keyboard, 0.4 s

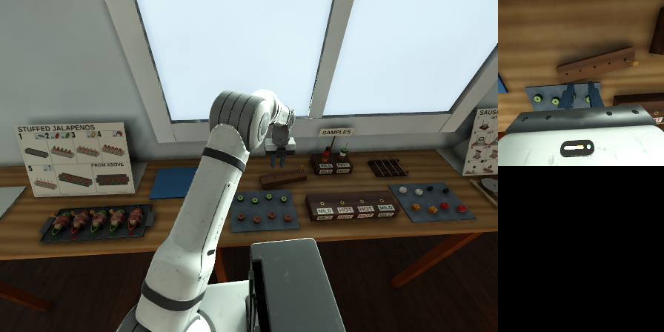R 117 633 646, 0 100 0, 100 0 7, 26. Base. Head -96 45. Camera 1573, 0 71 71, 100 0 0

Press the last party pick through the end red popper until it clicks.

> d88 f2 w27
